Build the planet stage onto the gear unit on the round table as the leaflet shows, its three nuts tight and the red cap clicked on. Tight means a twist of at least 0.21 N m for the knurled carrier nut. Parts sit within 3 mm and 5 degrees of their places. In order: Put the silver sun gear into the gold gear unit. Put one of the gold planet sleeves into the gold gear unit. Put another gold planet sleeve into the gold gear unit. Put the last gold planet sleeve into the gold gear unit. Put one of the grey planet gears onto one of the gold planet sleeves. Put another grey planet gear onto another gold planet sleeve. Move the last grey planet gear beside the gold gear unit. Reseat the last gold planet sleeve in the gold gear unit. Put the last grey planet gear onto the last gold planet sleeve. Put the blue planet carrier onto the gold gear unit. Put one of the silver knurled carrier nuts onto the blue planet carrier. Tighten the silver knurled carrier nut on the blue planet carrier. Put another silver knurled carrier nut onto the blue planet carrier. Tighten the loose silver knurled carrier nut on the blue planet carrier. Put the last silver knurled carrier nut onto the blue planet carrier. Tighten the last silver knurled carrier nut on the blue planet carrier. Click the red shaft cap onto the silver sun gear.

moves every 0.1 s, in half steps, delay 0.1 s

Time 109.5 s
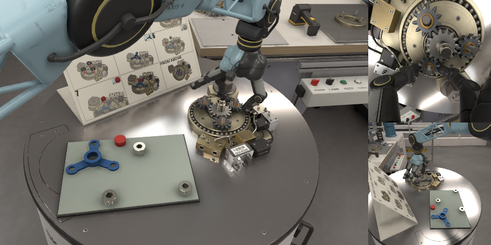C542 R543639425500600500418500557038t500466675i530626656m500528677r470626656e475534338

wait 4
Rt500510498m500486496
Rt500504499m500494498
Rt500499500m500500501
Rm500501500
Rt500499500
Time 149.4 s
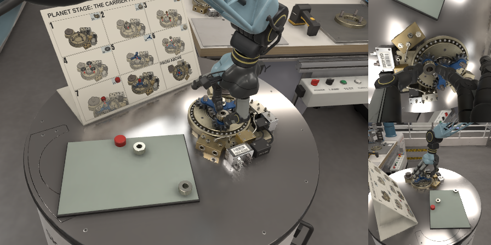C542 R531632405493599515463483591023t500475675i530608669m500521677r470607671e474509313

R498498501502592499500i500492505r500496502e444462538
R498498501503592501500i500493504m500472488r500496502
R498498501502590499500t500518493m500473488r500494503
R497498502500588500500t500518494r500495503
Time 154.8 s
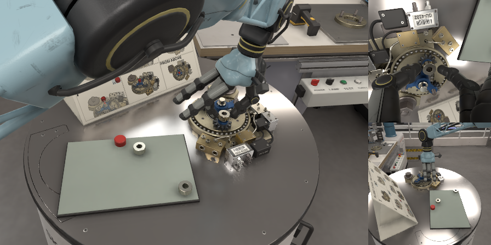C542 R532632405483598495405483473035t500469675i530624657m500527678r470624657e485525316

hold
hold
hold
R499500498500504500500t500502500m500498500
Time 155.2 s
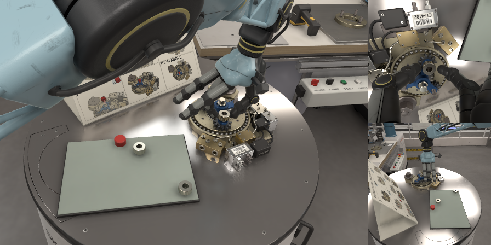C542 R532632405483598495405482473035t500469675i530624657m500527678r470624657e485526316

R497500499500508500500t500504500m500496500
R499500498500512500500
R500500500500520500500t500504501m500496501
R499500498500548500500t500502499m500497499r500500501
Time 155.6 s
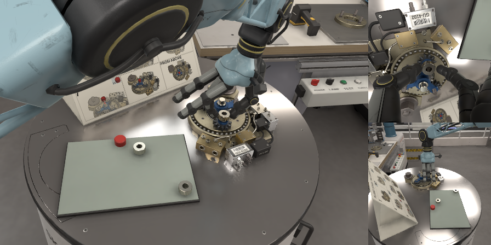C542 R532632405483598496404483478030t500472676i530624657m500524678r470624657e484525316

R499500498502576499500t500510497i500495504m500485495r500495504
R499498496502592499500t500517493i500493506m500474488r500493506
R499498496503596501500t500518493i500493506m500472487r500490508
R501498497501598502500t500520493i500492506m500471487r500493505
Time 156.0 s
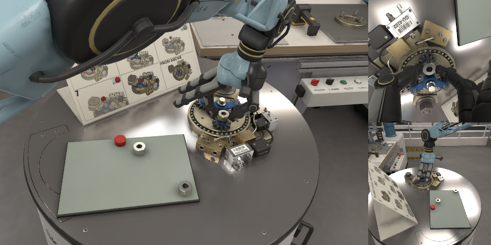C542 R531632405484599504404483523024t500474675i530621660m500522677r470618663e482520314

R499496496501598502500t500520493i500492506m500471487r500496503
R499496498502598499500i500492506m500470487r500499501
R499496498502596499500i500492505r500501500
R497496499503594501500t500519493i500492505m500470487
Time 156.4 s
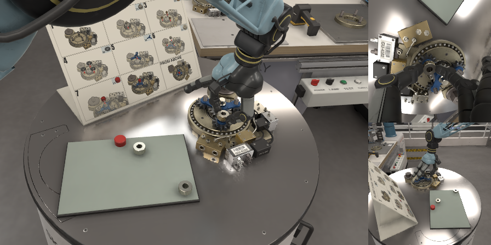C542 R532633405490599513441483579023t500475675i530612667m500522677r470608670e476511313

R497498499503592501500t500518494i500493504m500472488r500499500
R497498499500592500500t500517494i500493504m500474489
R497496499500592500500t500516494i500494503m500475489
R498498501502590499500m500476490
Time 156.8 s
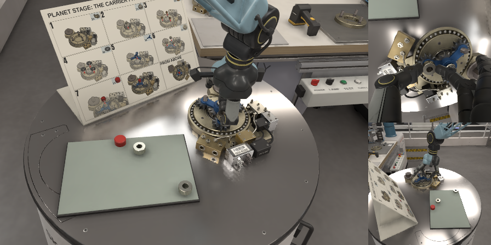C542 R532633405500599517503483599023t500475675i530603673m500521677r470604673e467503318

R498498501502588499500t500515495i500496501
R498498501502588499500i500496501m500477491
R498498501500588500500
R498498501500586500500i500498501
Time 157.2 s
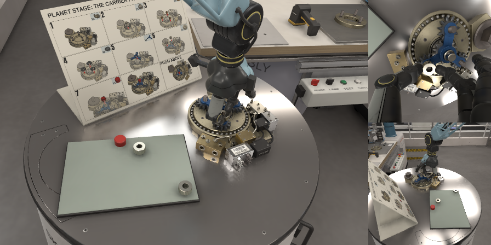C542 R532633405510599513561483577023t500475675i530596675m500521677r470602674e456499327

R498498504500586500500
R498498504502588499500t500514495m500478491
R499498503499590498500e448520566
R499498503499592498500
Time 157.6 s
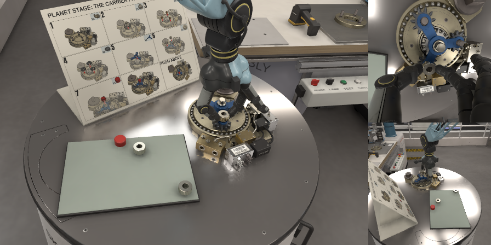C542 R531633405516599505595483527024t500475675i530595676m500521678r470602674e446500338

R499498503499594498500
R499498503500594500500
R499498503500596500500
R499498503500588500500
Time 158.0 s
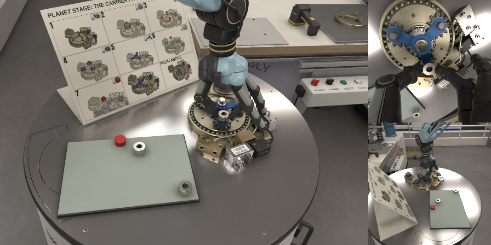C542 R531633405516599494591483463024t500475675i530595676m500521678r470602674e439506350

R500498500499554498500
R500498500
hold
hold
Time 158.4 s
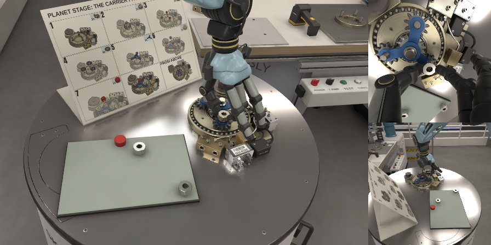C542 R531633405512598488569483429024t500475675i530595676m500522678r470602674e436511356

R500498500500500500500
Rt500513496m500480492r500506497
R500496500t500506498m500490496r500503498
Rt500499500m500499500r500499500
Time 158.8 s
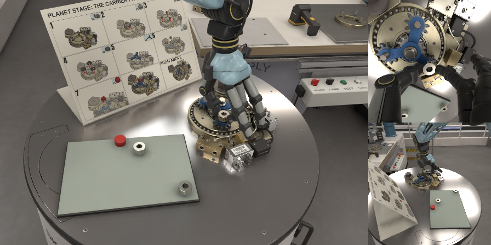C542 R531633405512598488569483430024t500475675i530595676m500522678r470604673e437511356

R500494500500496500500m500501500r500496503
R499492498500488500500r500499501
R501490497500462500500t500499500
R501492497499432498500t500498500i500504498m500502500r500503498
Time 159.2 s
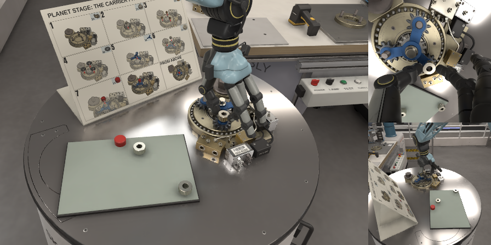C542 R531632405513598489573483434027t500473675i530595676m500524678r470603674e437511355

R502496496499412498500t500497500i500506497m500504500r500503498
R502498496500406500500t500497500i500505498
R502498496498408501500
R501498497500410500500i500509495r500509494
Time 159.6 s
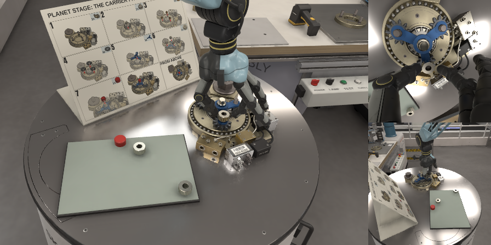C542 R532631405517598498598483488034t500470675i530600674m500527678r470602674e440504347

R499500498500412500500t500501500i500512493r500512492
R501500497500412500500t500501500i500512493
R501500497500412500500i500512492r500507495
R502498499500412500500i500511492m500501500r500510492
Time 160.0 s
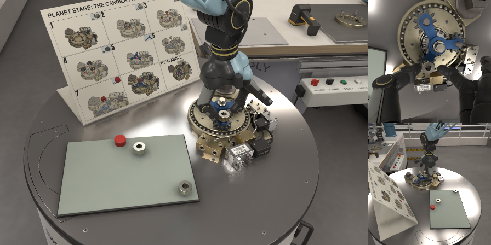C542 R532631405516598508586483549034t500470675i530612667m500527678r470613667e447499336

R501500497501414502500i500508493r500509492
R503500498499414503500i500505495r500508493e553510450
R503502498499412503500i500504497r500505495
R500500500500410500500
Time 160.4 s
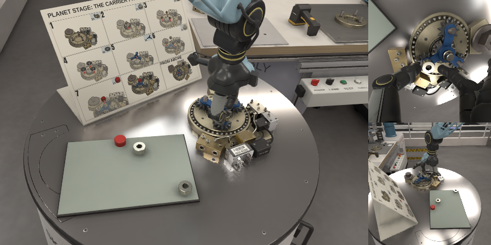C542 R532631405508599515541483590035t500470675i530621659m500528678r470622659e457499325

R501500497500410500500r500502498
R502500499501408502500
R503502501499406503500i500500499
R503502501498404501500
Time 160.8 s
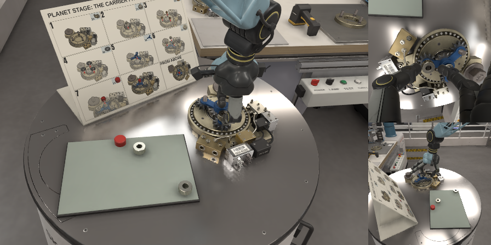C542 R532631405497599517478483596035t500470675i530624658m500528678r470624657e468504316

R502500499498404501500i500501499
R500500500500404500500
R501502502498404501500
R501500502498404501500
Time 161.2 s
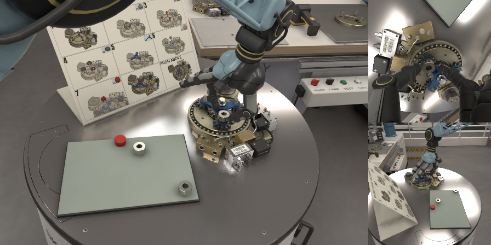C542 R532631405487599511422483560035t500470675i530625656m500528678r470624657e478512312

R499500503498404501500
R500504500500404500500
R498512501500404500500
R499512503498428501500
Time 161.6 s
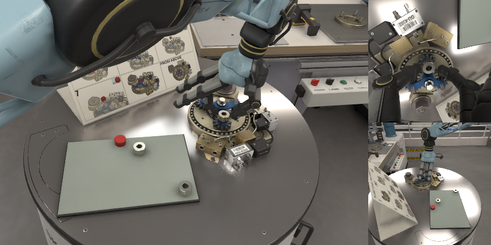C542 R532631405483599500402483497035t500470675i530625657m500528678r470624657e483522314

R499506503498464501500
R500500500
hold
Rt500499500
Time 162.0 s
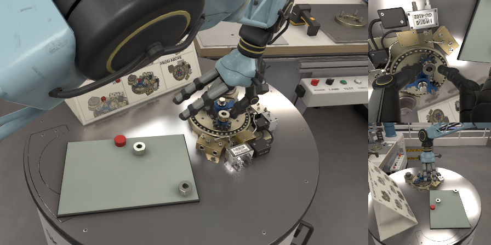C542 R532632405483598495405482473035t500470675i530625657m500528678r470624657e485526316

R500502500499504498500t500503500m500496500
R498500497499506498500t500504500m500495500
R498500497500510500500m500495500
R499500498500514500500t500501500m500496500
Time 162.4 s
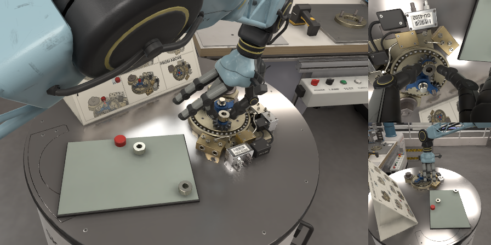C542 R532632405483599495405483476029t500472676i530625657m500525678r470624657e485525316

R499500498500536500500t500506498i500497502m500491497r500498502
R499498498502568499500t500514495i500493506m500478491r500496504
R499498498503590501500t500522492i500493506m500468485r500492506
R501498497503596501500t500520492i500492506m500470486r500492506
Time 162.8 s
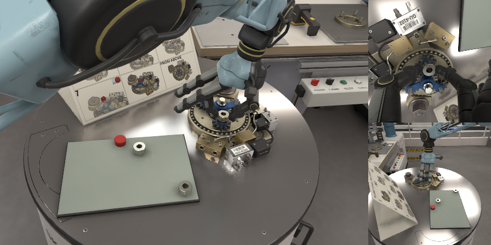C542 R531633405483599501402483509024t500474675i530620660m500522677r470622659e484523314

R501498497503596501500t500521492i500492506m500470486r500492506
R499498498502596499500t500519493i500492506m500471487r500492505
R499496498501596502500t500518494i500492505m500472488r500492505
R499496498501596502500i500492505m500473489r500492505
